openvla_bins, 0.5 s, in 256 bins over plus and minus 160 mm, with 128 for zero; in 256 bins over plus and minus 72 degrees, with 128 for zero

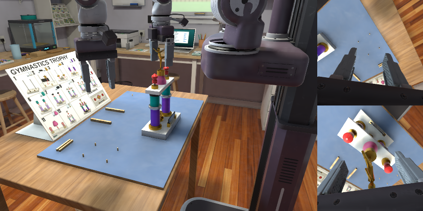R 9 -168 847, 0 91 40, 51 35 -79, 94. L -157 -55 612, 0 92 40, -90 17 -39, 53. Base. Camera 471, 0 -92 -40

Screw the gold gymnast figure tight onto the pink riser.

128 128 128 128 128 128 47 128 128 128 128 128 128 143 128 128 128
